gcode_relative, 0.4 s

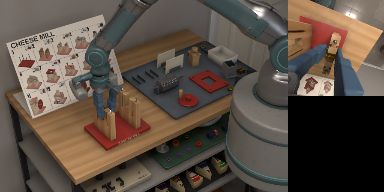R 425 445 115, 0 0 -100, -7 100 0, 26. Base. Camera -759 1073 1165, 67 -46 -59, -56 -83 1

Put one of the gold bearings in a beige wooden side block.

G91 G1 X0.3 Y0.1 Z-9.8 A0.0 B0.0 C0.0 S0.5
